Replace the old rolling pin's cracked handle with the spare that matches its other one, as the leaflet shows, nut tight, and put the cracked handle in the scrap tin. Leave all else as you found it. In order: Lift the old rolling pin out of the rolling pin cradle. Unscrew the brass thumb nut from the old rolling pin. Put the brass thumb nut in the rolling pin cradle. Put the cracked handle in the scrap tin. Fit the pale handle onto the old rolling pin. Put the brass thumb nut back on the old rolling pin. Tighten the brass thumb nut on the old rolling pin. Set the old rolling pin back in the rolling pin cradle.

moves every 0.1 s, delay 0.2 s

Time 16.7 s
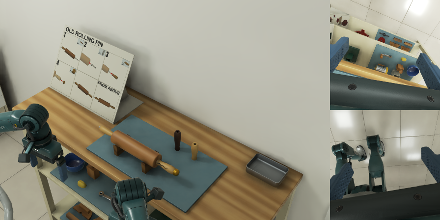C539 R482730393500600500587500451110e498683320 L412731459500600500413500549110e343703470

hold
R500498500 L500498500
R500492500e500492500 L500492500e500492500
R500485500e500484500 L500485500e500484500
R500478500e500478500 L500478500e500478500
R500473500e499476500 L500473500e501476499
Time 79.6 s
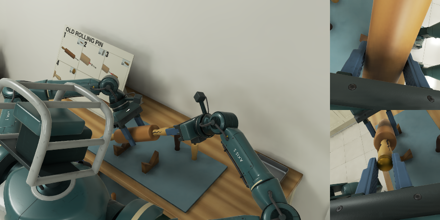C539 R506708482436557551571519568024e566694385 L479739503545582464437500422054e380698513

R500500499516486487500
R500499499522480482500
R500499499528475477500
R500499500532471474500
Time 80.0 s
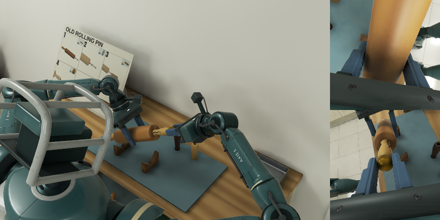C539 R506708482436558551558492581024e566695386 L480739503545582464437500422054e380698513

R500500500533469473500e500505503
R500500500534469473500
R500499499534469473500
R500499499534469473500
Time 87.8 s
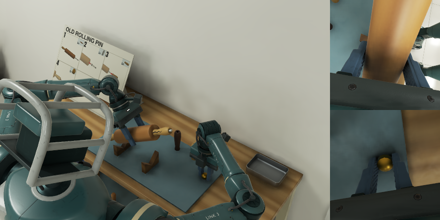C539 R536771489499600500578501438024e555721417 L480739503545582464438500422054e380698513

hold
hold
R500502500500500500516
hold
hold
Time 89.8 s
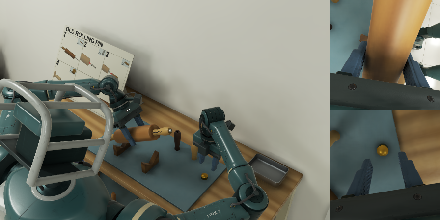C539 R539751489499600501574502432046e557711417 L480739503545582464438500422054e380698513

R505459498502511501500e503468496 Le501500500
R501463498502512501500e501471496
R496464497502514501500e500473496
R492467496503516502503e500479495
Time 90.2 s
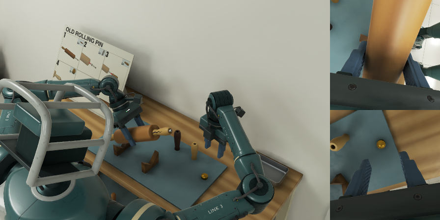C539 R542733488498600505563505422047e558698415 L480739503545582464437500422054e380698513

R489469496503517502500e500484495
R487470495503518502500e499479494
R486471495503518502500e498478495
R486471495504519501500e498482495
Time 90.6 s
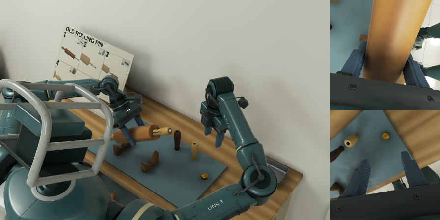C539 R538720486497600509542510410050e558689413 L480739503545582464438500422054e380698513

R485473495504518502500e498486497
R483477495504518502500
R480481496503519502500
R475487497503518502500
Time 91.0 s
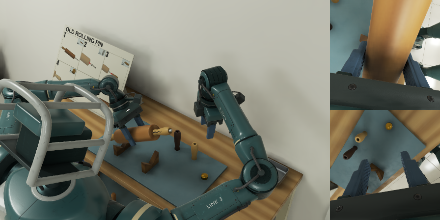C539 R532708484498599515517516403050e557682411 L480739503545582464438500422054e380698513

R471491498503518502500
R469494498504519502500
R468496498504519502500
R467498498503518502500
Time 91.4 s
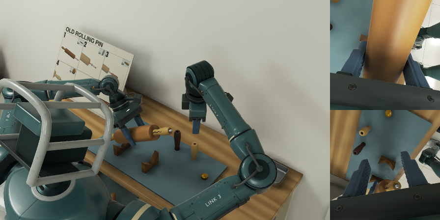C539 R520702483501598521486521403050e555679413 L480739503545582464438500422054e380698513

R468498499503517502500
R473499499503515501500
R478499499502512501500
R486499499501508501500
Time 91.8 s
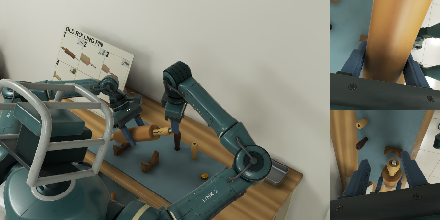C539 R508702482504597525465524410050e551675417 L479739503545582464438500422054e380698513

R491499499501505501500
R496499499
hold
hold
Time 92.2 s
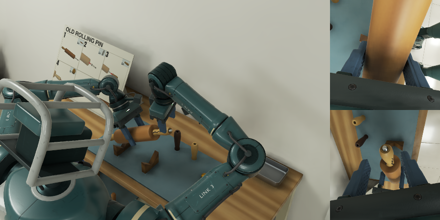C539 R502701482506596526455526415050e550674418 L479739503545582464438500422054e380698513

hold
R500502500500500500497
R500504501500500500495
R499507502
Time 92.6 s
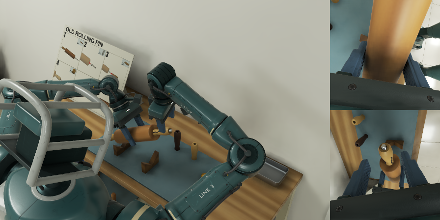C539 R502701482506596526455526415047e550674418 L479739503545582464438500422054e380698513

R499510503500500500497
R498513504
R498515504
R498516505
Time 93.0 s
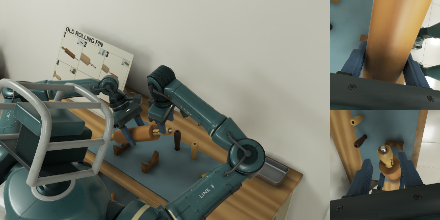C539 R502706484506596526455526415042e550676419 L479739503545582464438500422054e380698513

R498515505
R498514505
R498512503500500500497
R499508502
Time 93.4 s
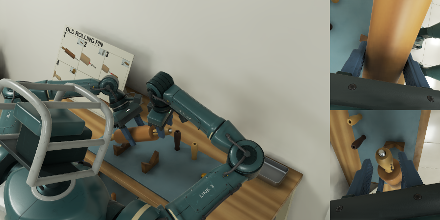C539 R501712485506596526455525415042e550679421 L479739503545582464438500422054e380698513

R500505502
hold
hold
R500500499500500500461
